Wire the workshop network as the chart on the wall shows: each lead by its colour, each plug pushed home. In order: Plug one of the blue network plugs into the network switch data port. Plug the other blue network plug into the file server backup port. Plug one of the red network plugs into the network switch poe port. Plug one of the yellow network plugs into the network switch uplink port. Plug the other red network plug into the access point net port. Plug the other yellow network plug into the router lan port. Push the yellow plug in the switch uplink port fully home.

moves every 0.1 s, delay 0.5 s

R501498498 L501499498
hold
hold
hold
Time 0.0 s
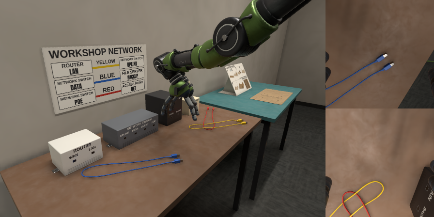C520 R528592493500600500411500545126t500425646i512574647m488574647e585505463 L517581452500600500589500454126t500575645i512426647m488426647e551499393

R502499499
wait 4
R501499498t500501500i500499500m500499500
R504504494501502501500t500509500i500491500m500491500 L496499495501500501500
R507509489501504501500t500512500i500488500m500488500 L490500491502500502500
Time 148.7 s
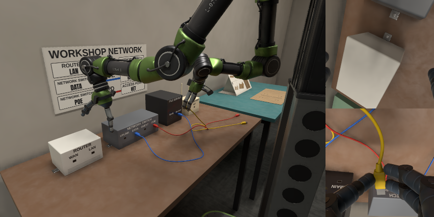C520 R527583473471595509458496409011t500486644i512514646m488514646e618531483 L430584442470594516584534457126t500575645i512426647m488426647e509517402

R479518480498502494500
R487513487499502496500
R494507493
R498503497499500499500
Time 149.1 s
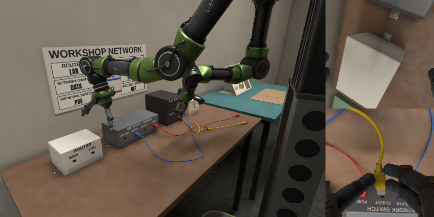C520 R517591462476597505458495409011t500486644i512514646m488514646e603532477 L430584442470594516584534457126t500575645i512426647m488426647e509517402

hold
hold
hold
hold
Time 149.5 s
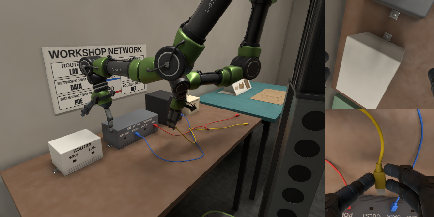C520 R511597457482598504456496410011t500486644i512514646m488514646e593532473 L430584442470594516584534457126t500575645i512426647m488426647e509517402

hold
hold
R501500501
hold
hold
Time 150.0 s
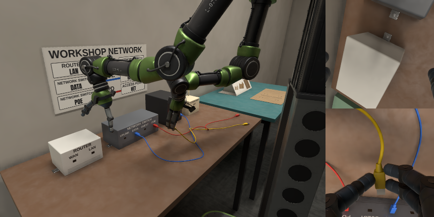C520 R511597457482598504456495410011t500486644i512514646m488514646e593532472 L430584442470594516584534457126t500575645i512426647m488426647e509517402

hold
B500501500
B503508500
B507521500
Rt500506499i500493497m500494498 B511535500
B515546500
B517552500
B517553500
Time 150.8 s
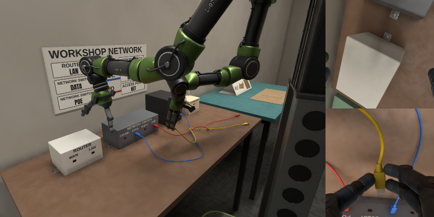C520 R510597456482598503456495410011t500486644i512514646m488514646e592532472 L429584441469594515584534457126t500575645i512426647m488426647e508517401

B516548500
B513538500
Rt500505498i500495498m500496499 B508525500
B503511500
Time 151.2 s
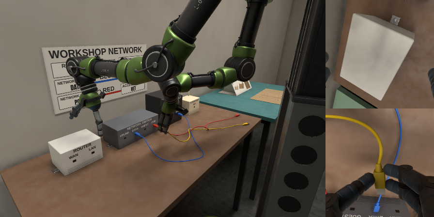C520 R494597440482598504456495410011t500485645i512513646m488513646e578531458 L413584426470594516584534458126t500575645i512426647m488426647e495517388

Rt500504498
Ri500495498
Rt500505498
Rt500506498i500494498m500495498
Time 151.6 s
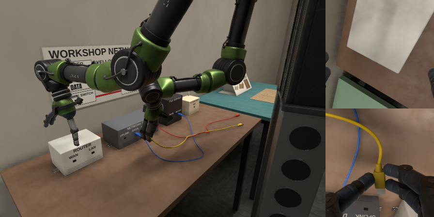C520 R483597429482598504456496410011t500485645i512513646m488514646e567532446 L402584415470594516584534458126t500575645i512426647m488426647e483518376

Rt500507498m500494498
hold
hold
hold
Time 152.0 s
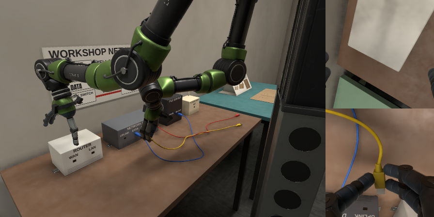C520 R485597431482598503456495410011t500485645i512513646m488513646e566532446 L404584416469594515584534457126t500575645i512426647m488426647e483517376

R503499501
hold
hold
hold
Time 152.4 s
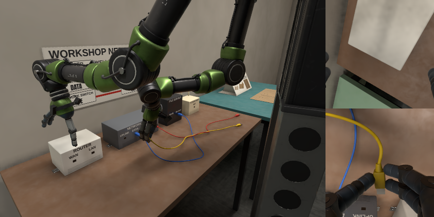C520 R484597430482598504456495410011t500485645i512513646m488513646e566532446 L402584415470594516584534458126t500575645i512426647m488426647e482517375

hold
R501504500e499505500 L501504500e499504501
R501511500e499512500 L502511500e499511501
R502518500t500505498m500495498e499519500 L502518500e499518501
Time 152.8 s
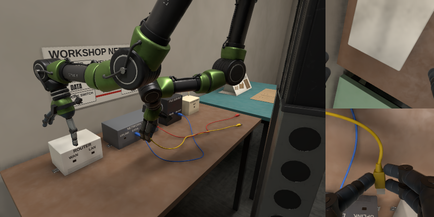C520 R484597430482598504456495410011t500485645i512513646m488513646e566532446 L403584416470594516584534457126t500575645i512426647m488426647e482517375

R501519500e499520500 L501518500e499519501
R501513500e499514500 L501513500e499514501
Rt500506498
Rt500507498
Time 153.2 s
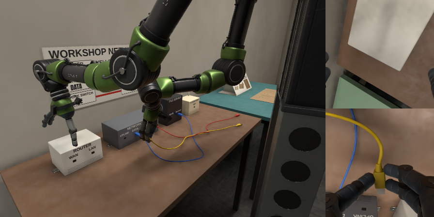C520 R484599430482598504456495410011t500485645i512513646m488513646e566533446 L403586415470594516584534457126t500575645i512426647m488426647e482519375

Rm500494498
hold
hold
L501499500
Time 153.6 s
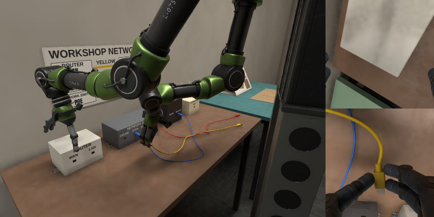C520 R484603430482598504456495410011t500485645i512513646m488513646e566538446 L403590415470594516584534457126t500575645i512426647m488426647e482524375

R500501501t500508497i500492497m500493498
R497502504500502499500t500509496m500493497
R492505510500505497500t500510496m500492497
R483508517501508495500
R475513524501512493500
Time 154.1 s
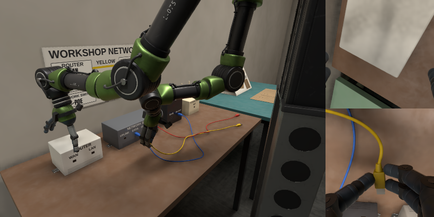C520 R484603430482598504456495410011t500485645i512513646m488513646e566538446 L403591415470594516584534457126t500575645i512426647m488426647e482524375

R468517530502514491500
R466519532502516491500
R468516531502514492500
R473512528501511493500
